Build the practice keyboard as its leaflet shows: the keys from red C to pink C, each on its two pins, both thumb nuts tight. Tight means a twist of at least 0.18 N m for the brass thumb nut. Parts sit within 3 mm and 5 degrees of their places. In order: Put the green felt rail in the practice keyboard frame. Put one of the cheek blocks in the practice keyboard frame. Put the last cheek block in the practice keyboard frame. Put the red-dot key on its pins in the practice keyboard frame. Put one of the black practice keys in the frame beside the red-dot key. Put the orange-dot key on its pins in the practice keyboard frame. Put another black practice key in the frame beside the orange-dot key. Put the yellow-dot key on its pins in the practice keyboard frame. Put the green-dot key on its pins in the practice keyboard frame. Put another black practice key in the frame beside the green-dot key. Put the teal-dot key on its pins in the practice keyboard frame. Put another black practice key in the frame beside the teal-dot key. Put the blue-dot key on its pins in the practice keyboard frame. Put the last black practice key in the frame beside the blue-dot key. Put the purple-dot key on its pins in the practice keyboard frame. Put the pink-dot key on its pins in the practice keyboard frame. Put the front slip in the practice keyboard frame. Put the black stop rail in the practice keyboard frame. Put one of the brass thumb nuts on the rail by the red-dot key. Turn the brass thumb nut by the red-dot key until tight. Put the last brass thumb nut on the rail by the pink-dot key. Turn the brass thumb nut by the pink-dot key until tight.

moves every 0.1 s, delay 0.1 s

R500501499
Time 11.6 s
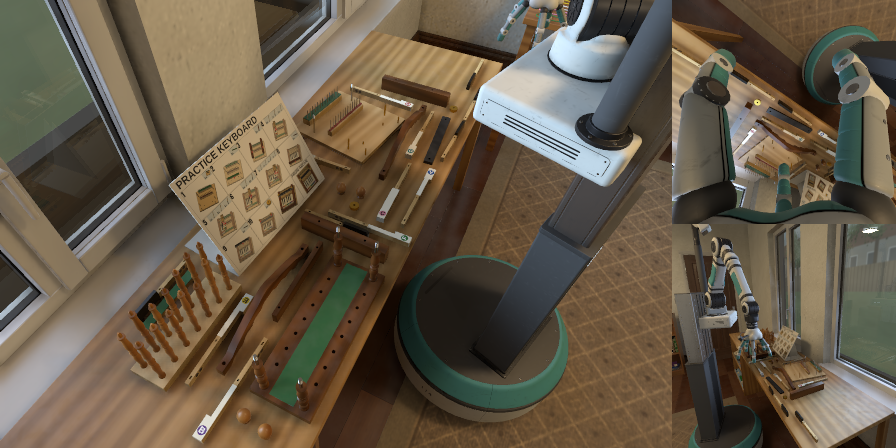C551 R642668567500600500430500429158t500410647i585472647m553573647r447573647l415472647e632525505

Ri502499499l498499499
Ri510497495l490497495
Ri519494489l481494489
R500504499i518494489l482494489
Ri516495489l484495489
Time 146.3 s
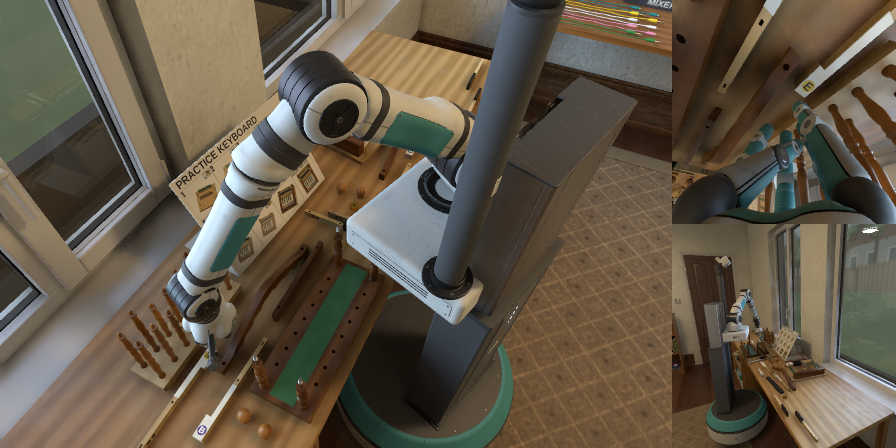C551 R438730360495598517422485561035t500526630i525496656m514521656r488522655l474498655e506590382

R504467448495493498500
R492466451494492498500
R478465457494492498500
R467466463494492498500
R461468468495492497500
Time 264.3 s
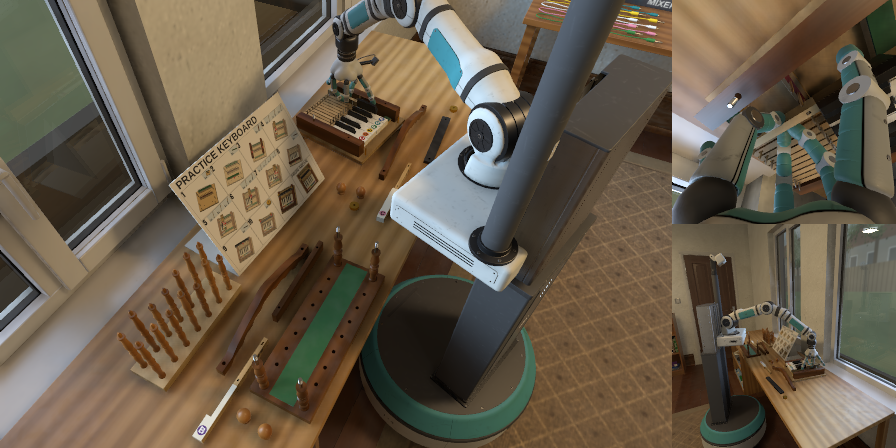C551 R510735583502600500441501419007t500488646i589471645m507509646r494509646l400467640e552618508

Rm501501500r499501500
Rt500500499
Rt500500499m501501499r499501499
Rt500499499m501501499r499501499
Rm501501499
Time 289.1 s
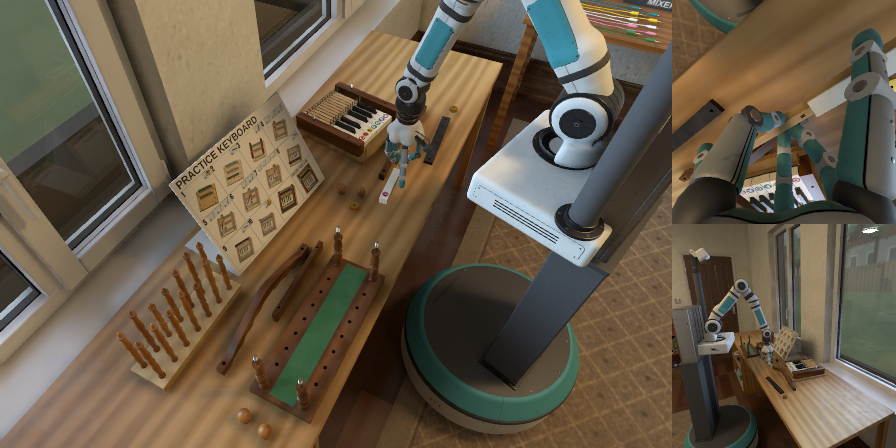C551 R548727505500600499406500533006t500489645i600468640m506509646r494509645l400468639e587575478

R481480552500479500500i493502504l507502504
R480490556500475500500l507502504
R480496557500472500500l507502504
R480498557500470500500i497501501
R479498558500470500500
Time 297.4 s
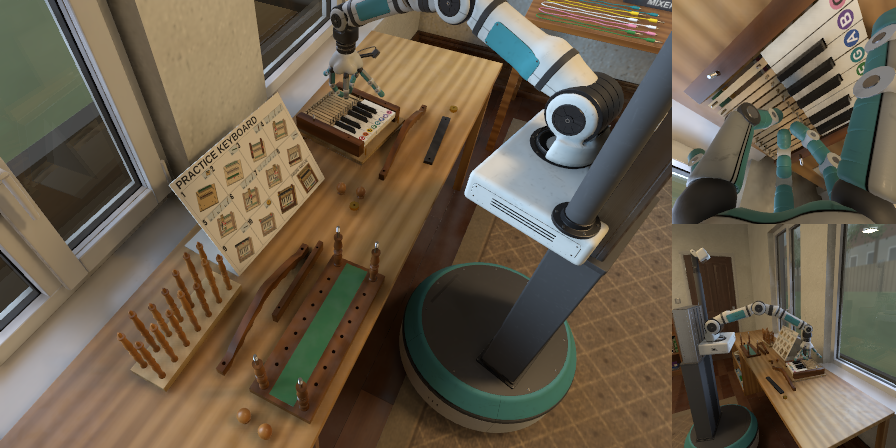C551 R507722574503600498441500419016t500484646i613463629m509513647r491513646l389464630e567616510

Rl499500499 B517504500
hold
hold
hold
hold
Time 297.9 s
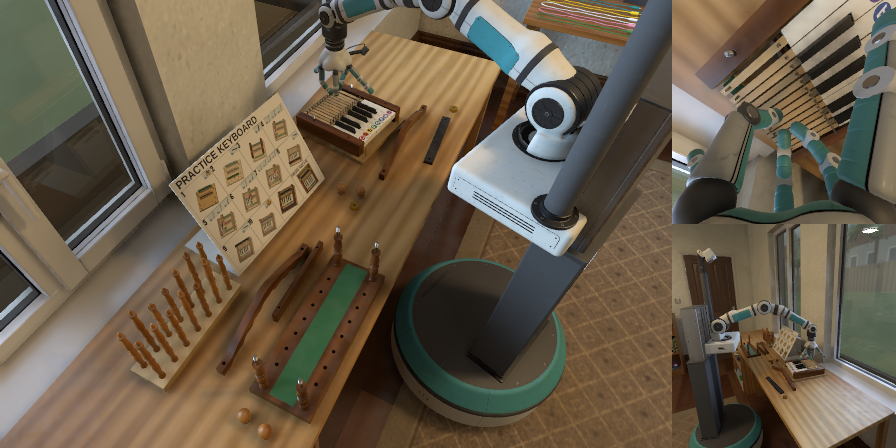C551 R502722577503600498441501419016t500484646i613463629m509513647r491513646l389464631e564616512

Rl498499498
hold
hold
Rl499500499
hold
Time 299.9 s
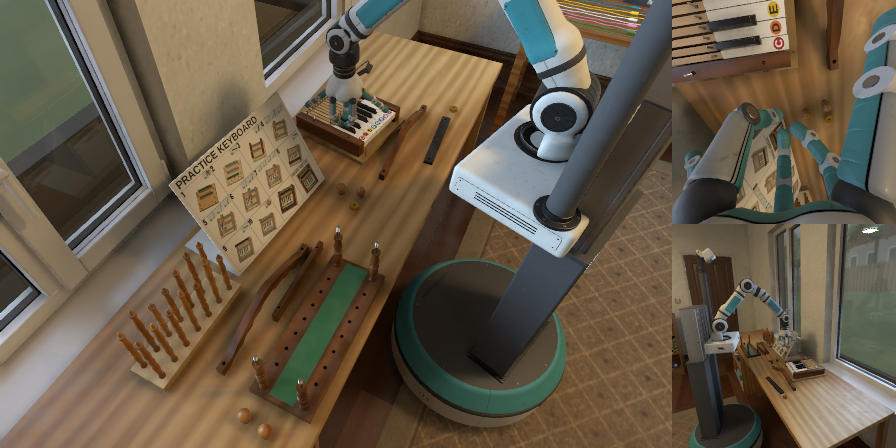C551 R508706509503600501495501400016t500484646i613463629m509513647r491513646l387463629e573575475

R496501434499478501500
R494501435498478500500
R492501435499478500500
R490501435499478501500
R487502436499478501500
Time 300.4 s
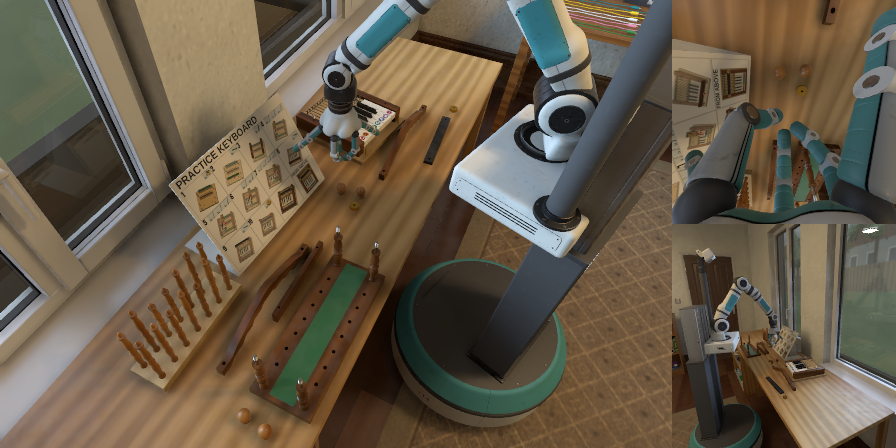C551 R503707473501600502537501407016t500484646i613463629m509513647r491513646l387463629e573572460

R484503438499478500500
R480502438499479500500
R477501437498480500500
R476501437498481501500
R475501438499482501500
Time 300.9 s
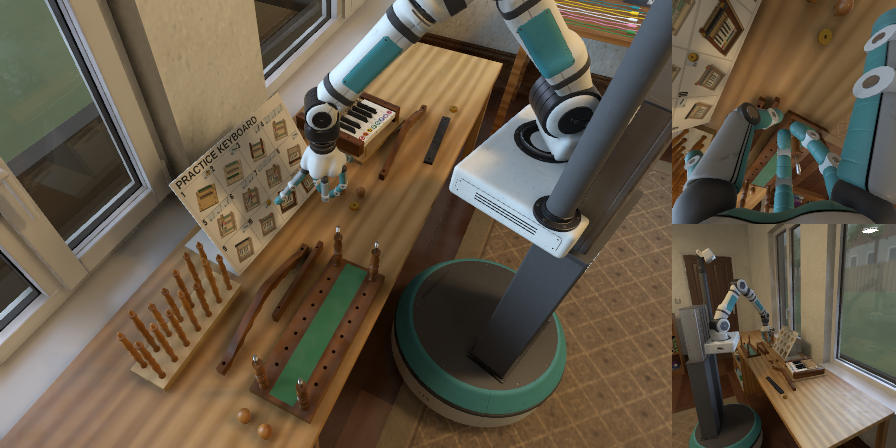C551 R492707439501600501569500428016t500484646i613463629m509513647r491513646l387463629e566576446

R474501439499483501500
R473502440499485500500
R474509442499487500500
R477518446499489501500
R483528459499492501500
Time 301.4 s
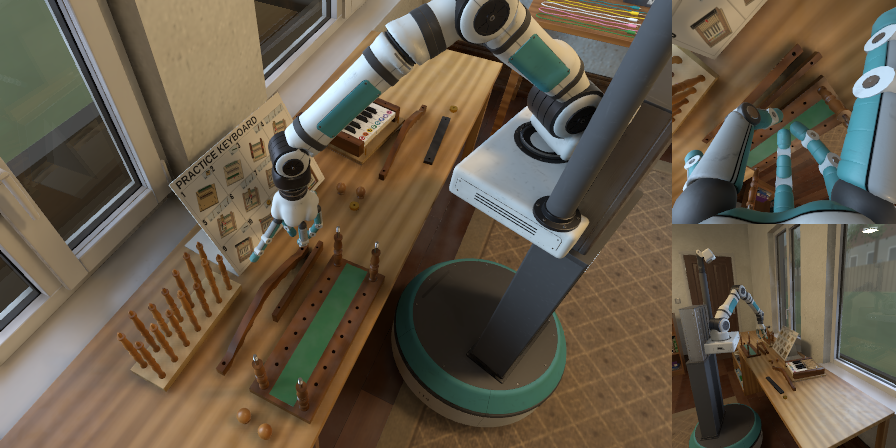C551 R478711407501600501586500449016t500484646i613463629m509513647r491513646l387463629e556589431

R490534473499495501500
R495532487
R499525496
R500514500499500501500
hold
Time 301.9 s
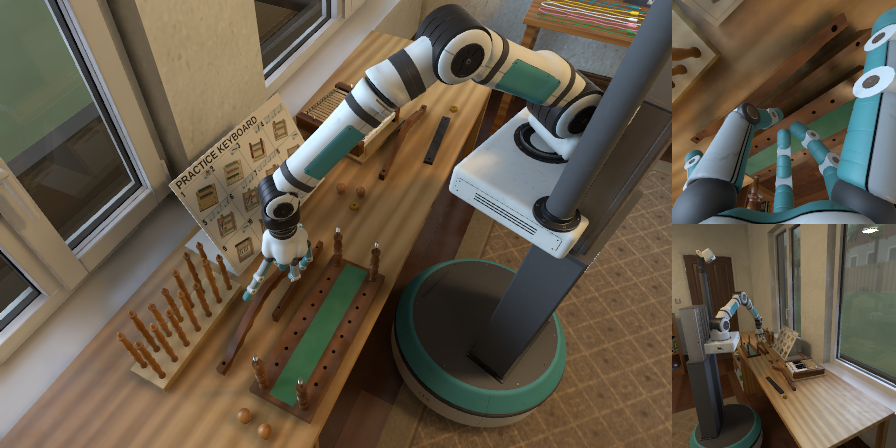C551 R474725399500600500589500454016t500484646i613463629m509513647r491513646l387463629e550600426

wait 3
R501500501
hold
R501500501
hold
hold
Rt500502500i496502503r500501501l504502504
Rt500511499i480508516m500500502r500501502l518508515
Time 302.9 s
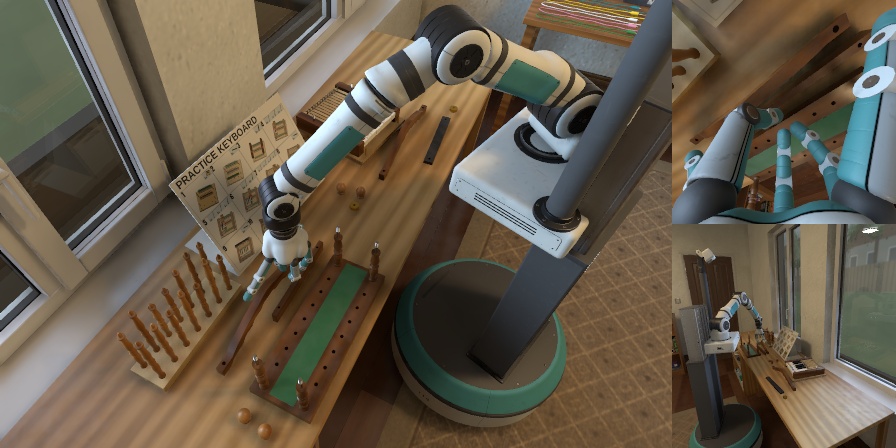C551 R474725400500600500589500454015t500485646i612463630m509513647r491513647l387463629e550600426

Rt500528492i446521527m503505507r498506507l552521527
Rt500534487i426528523m504506507r498507507l574530524
Rt500528486i431526512m504507506r497508506l569527513
Ri457516501m501502502r499503502
Rt500507495i480507498
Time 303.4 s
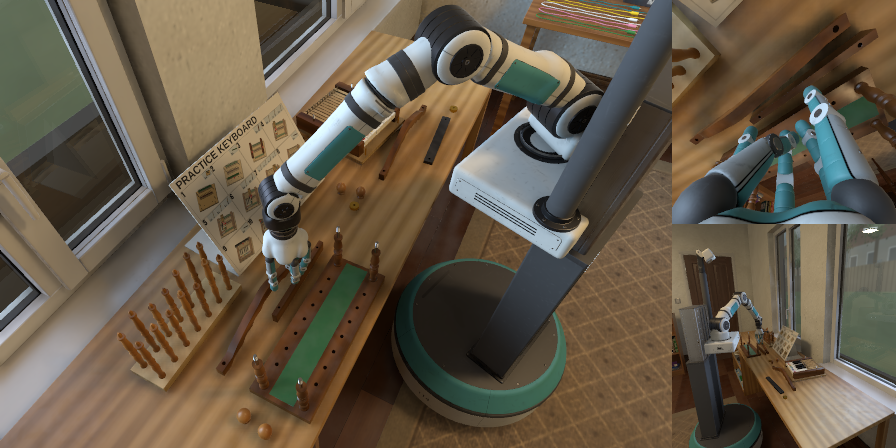C551 R474725400500600500589500454033t500522633i534494657m514521655r487522655l465495657e550600426

Rt500504497i492503499m500499500l509504498
hold
R500501496
R496503489
R491505479500499500500
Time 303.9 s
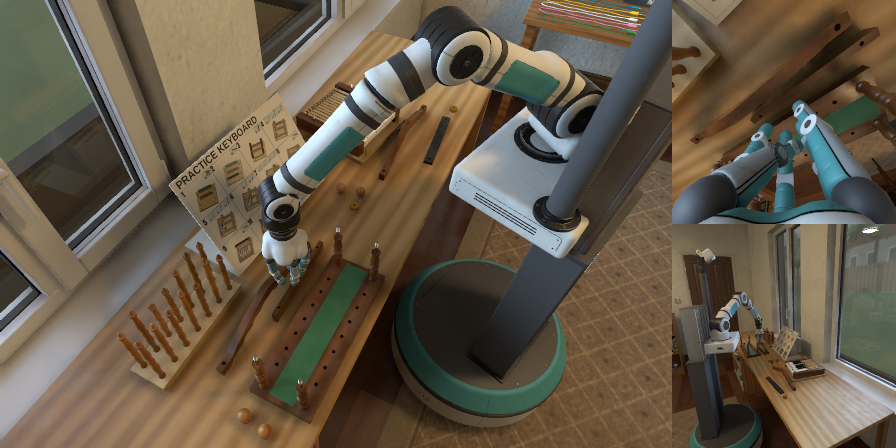C551 R474725399500600500589500453035t500526630i526496656m514520655r487522655l474499655e550600426

R487506470
R484508461500498500500
R482511454500498500500
R483515456500498500500
R486519464
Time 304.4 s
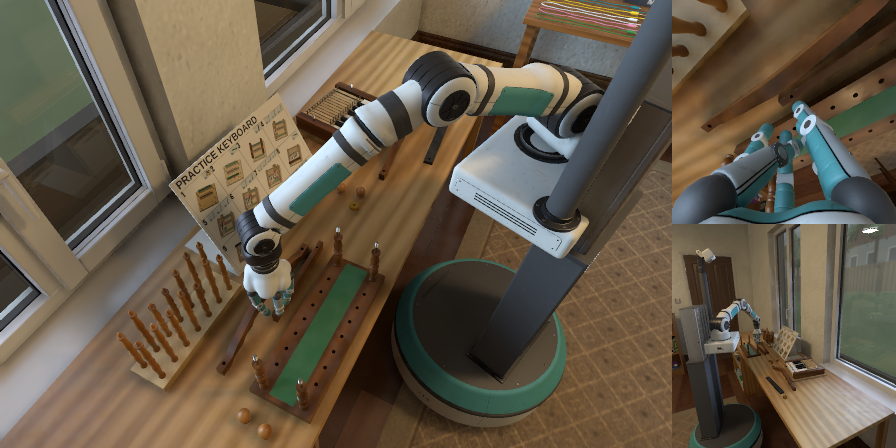C551 R464731377501600501590499456035t500526630i526496656m514520655r487522655l474499655e545620415

R491521478
R497521491
R500518499
R501514500
R502512500
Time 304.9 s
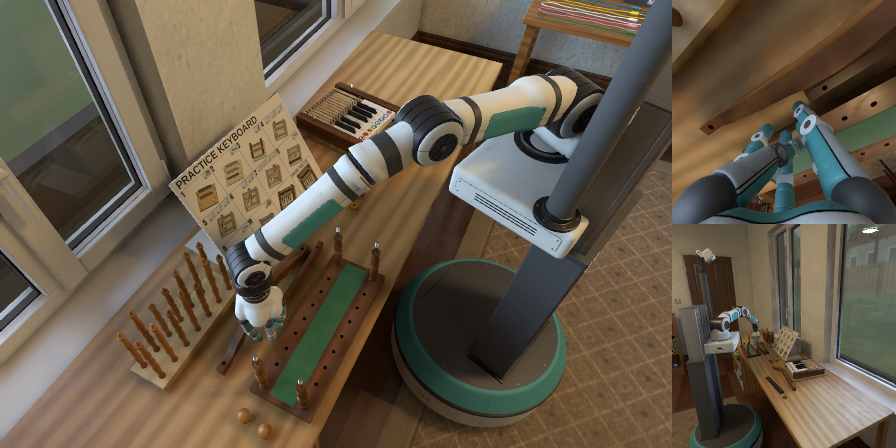C551 R462741371501600501590499457035t500526630i526496656m514520655r487522655l474499655e543633412

R501510500
R502508502
R503506505
R505502508
R506501511
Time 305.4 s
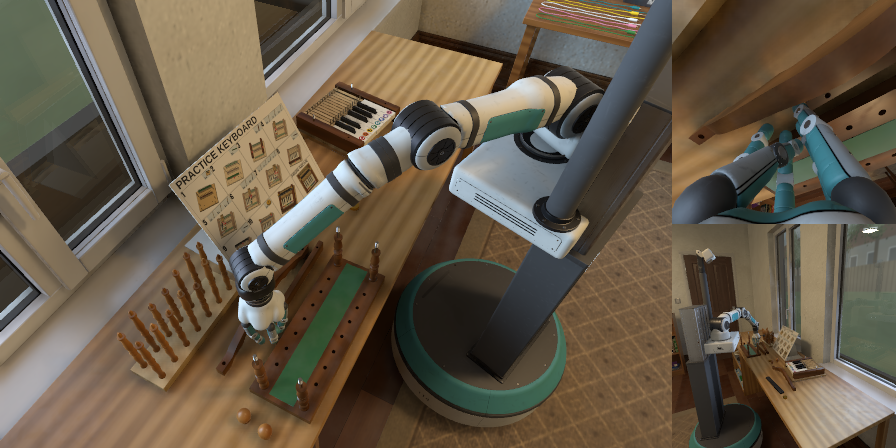C551 R462745372501600500590500457035t500526630i525496656m514520655r487522655l474499655e543634412

R508500515
R510500520
R512500523i499500499
R513500524
R513500525i501499500
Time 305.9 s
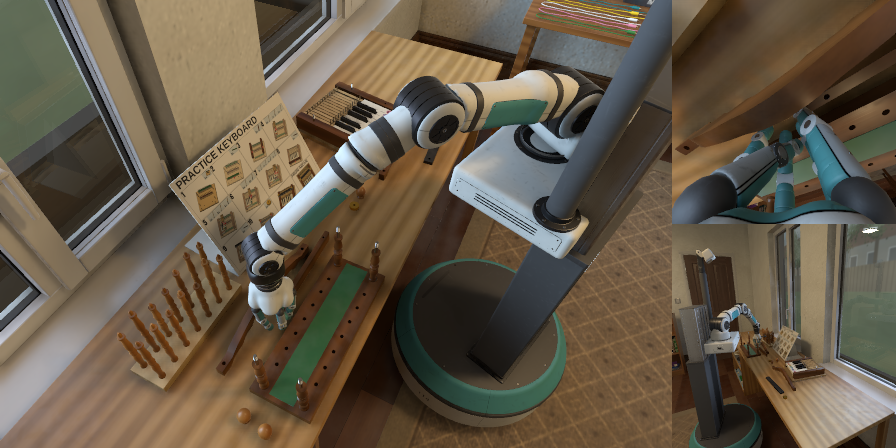C551 R468745383500600500590500457035t500526630i523497655m514520655r487522655l474499655e543622417

R513500525i503499501
R512500524i502500501
R512500524i502500500
R512500524i501500500
R512500524
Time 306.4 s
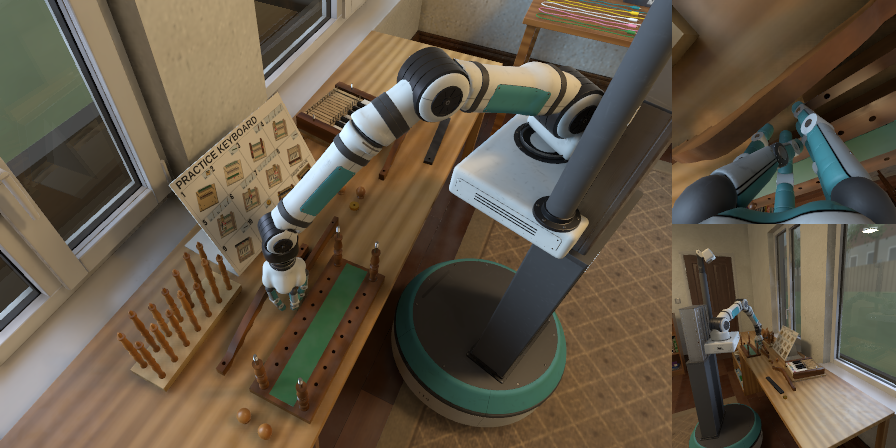C551 R474745396500600500590500457035t500526630i524496655m514520655r487522655l474499655e544613423

R512500523
R513500523
R511500521
R509500516
R505500509
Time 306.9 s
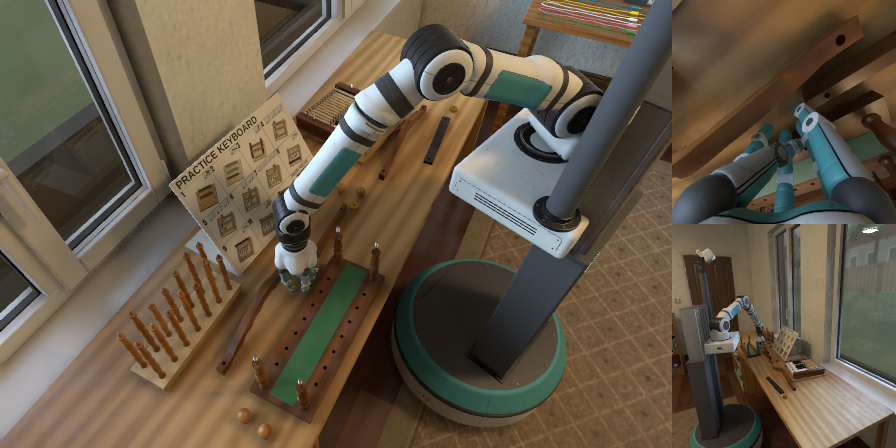C551 R479744407500600500590500457035t500526630i525496655m514520655r487522655l474499655e545607428

R502499501
R500493498
R500484498
R499473502500502500500
R498464506500506500500
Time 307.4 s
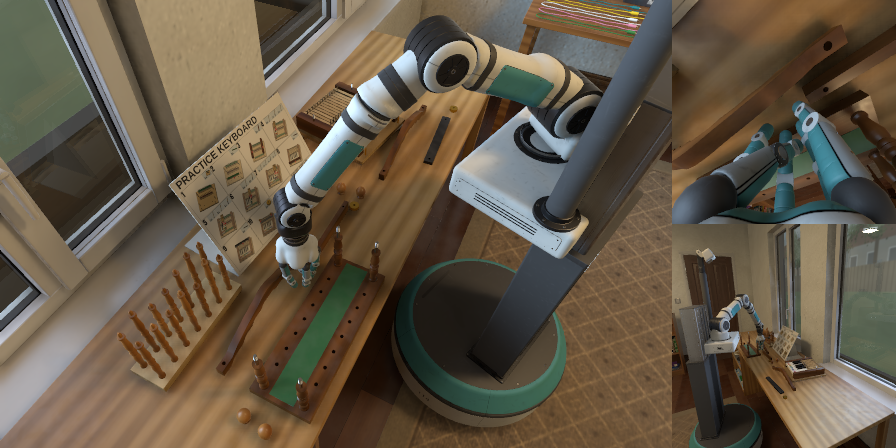C551 R479740407500600500590500456035t500526630i526496655m514520655r487522655l474499655e546605428

R495464514500518500500
R492471523500533500500
R489481528500542500500
R488490528500545500500
R490497527501546500500
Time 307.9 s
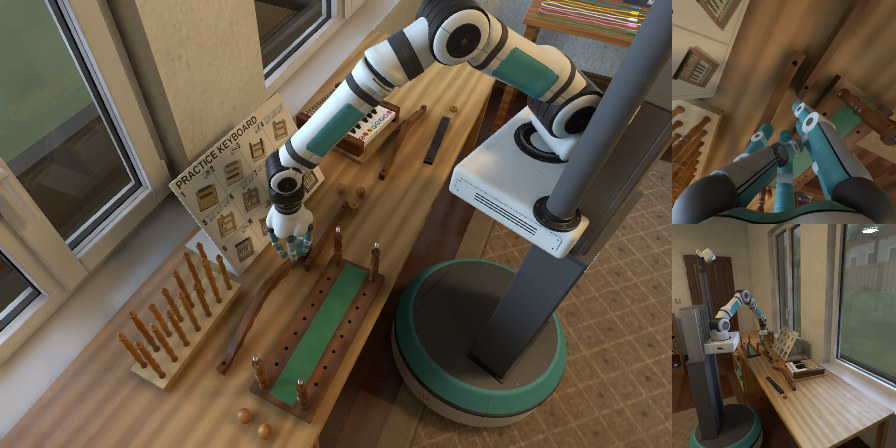C551 R474724419500600500549500413035t500526630i526496655m514520655r487522655l474499655e550595436

R492500526501547500500
R494501525500547500500
R497501525500546500500
R501500524500546500500
R506500523500546500500
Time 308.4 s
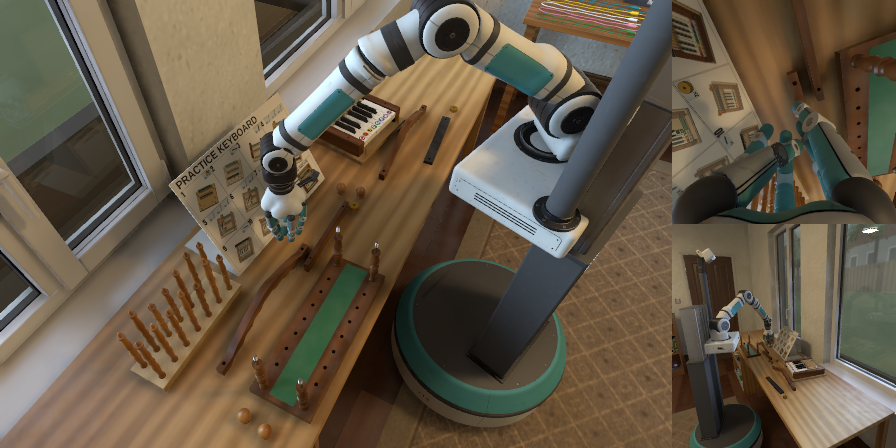C551 R471724433501600500465500406035t500526630i526496655m514520655r487522655l474499655e548596443

R512500522500546500500
R517501519501546500500
R520500516501547500500
R524500513500547500500
R527501512500546500500
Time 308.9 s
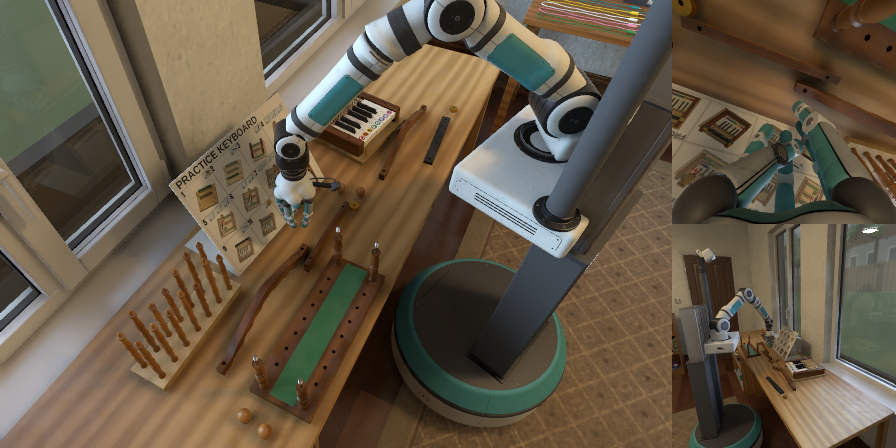C551 R480724443500600500406500467035t500526630i526496655m514520655r487522655l474499655e552590447

R529502511500545500500
R530503511500542500500
R531505510500537500500
R527509509500527500500
R519512507500516500500
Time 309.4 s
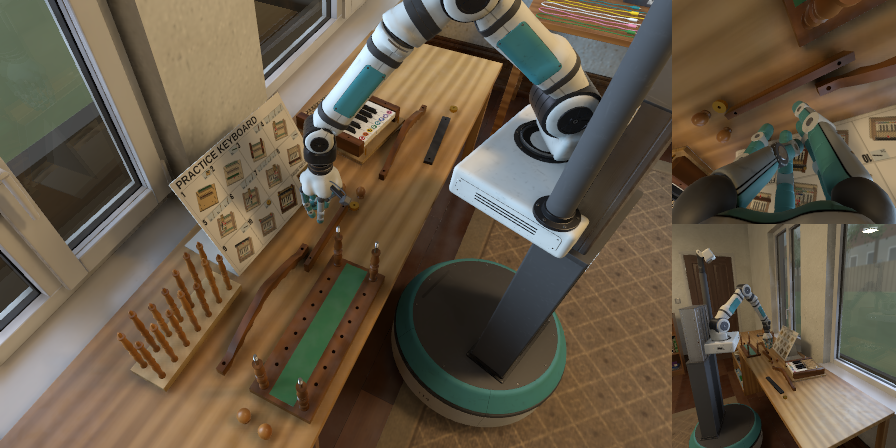C551 R495727448500600499407500536035t500526630i526496655m514520655r487522655l474499655e557584450

R511511504500508499500
R505506501
R502502500500501500500
hold
hold
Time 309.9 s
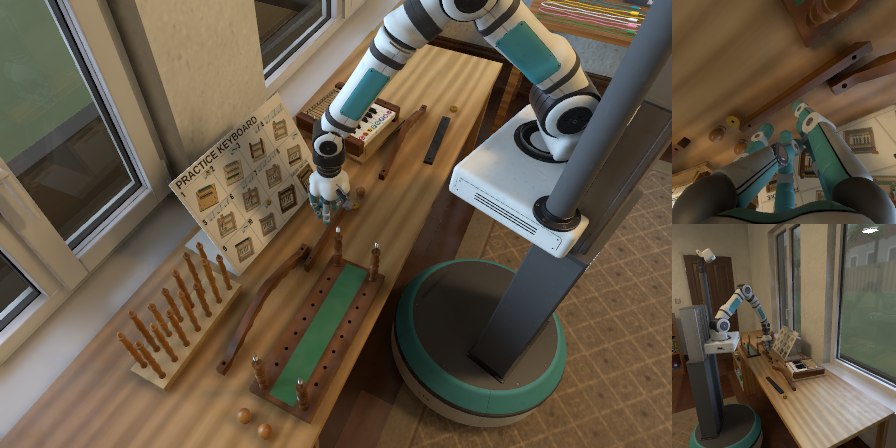C551 R498729449500600499410501544035t500526630i526496655m514520655r487522655l474499655e557585451

Rt500495505i505498501m502503501r498503501l495498501
Rt500470519i524491502m512516502r488516502l472489502
Rt500438526i560478493m524533499r476531500l441476493
Rt500412518i575472479m529540495r469539495l426470479
Rt500414499i564476472m526536491r472534491l438475472
Rm519526490r479525490l463485477
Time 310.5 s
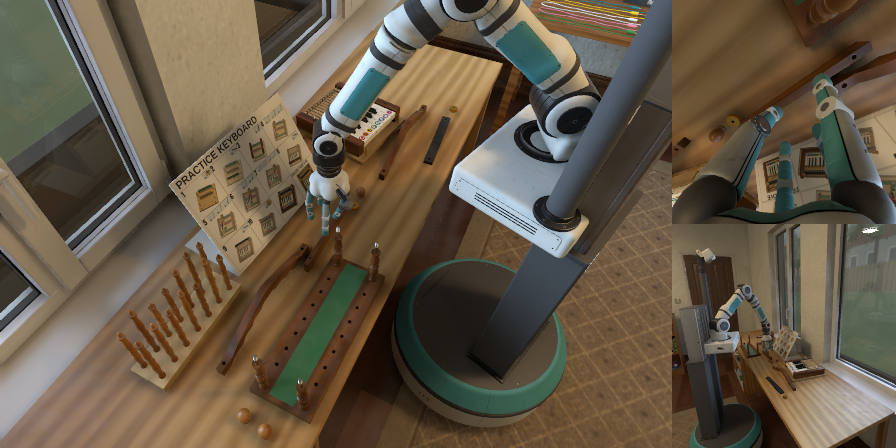C551 R498729449500600499410501543103t500452657i587473648m538553655r463553655l413474648e557585451

Rt500472491i517493486
Rt500490496i510496491l493497494
Rr498503499
R501500499t500504500i505499496m499498500r502498500
R501500497t500508500m496494500r505494500
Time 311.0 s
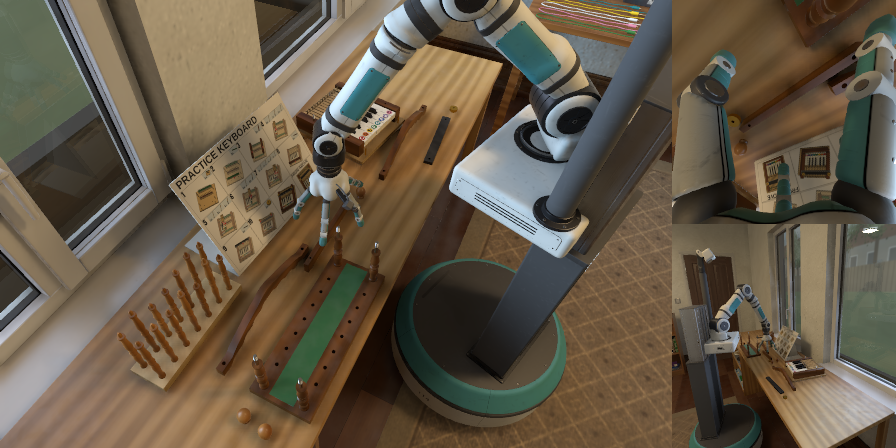C551 R498729449500600499410501543158t500410647i610464631m552572646r447572647l387463629e557585451

R500500497t500511500i501500499m494492500r506492500
Rt500511500m494491500r506492500
Rm494492500r506492500
Rt500506500m494491500r507491500
R502500500t500504500m493491500r507491500
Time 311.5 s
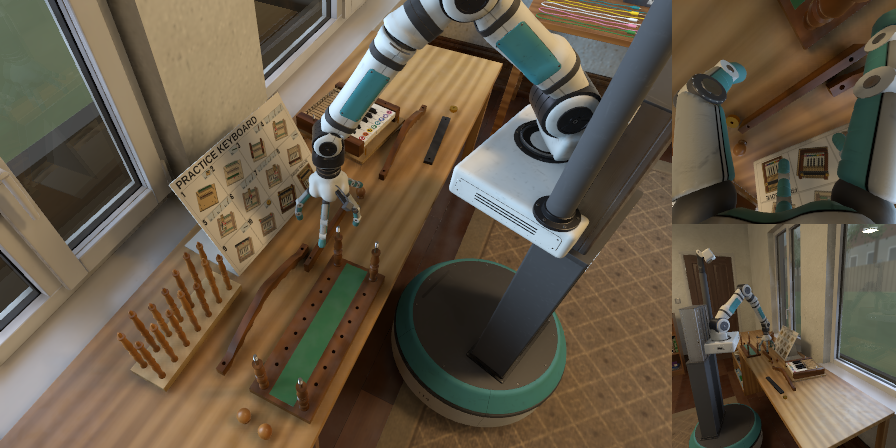C551 R497729448500600499410501543136t500425647i613464629m545562647r455562647l387463629e557585450

Rt500505500m493491500r506491500
Rt500506500m493491500r506491500
Rt500507500m493491500r507491500
Rt500508500m493491500r507491500
Rt500508500m493490500r507491500
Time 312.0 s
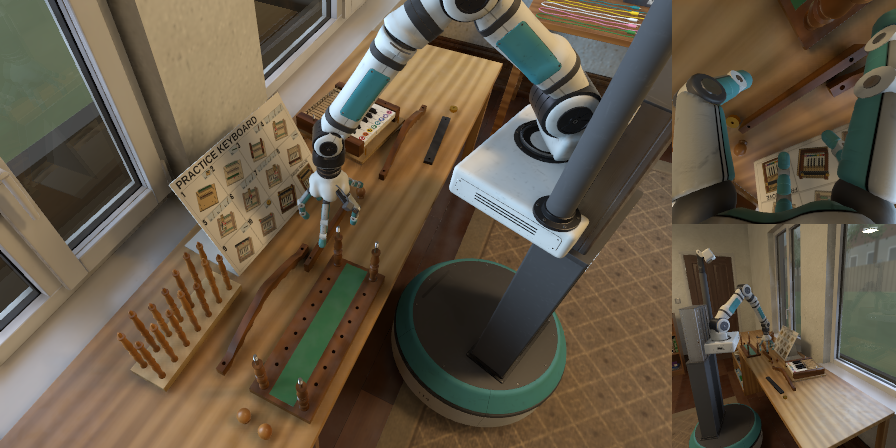C551 R498729448500600499410501543108t500433647i613464629m535548647r465548647l387463629e557585450

Rt500509500m493490500r507490500
Rt500508500m493490500r507490500
R501501501t500509500m493490500r507490500
Rt500509500m493490500r507490500
R501500500t500510500m493490500r507490500
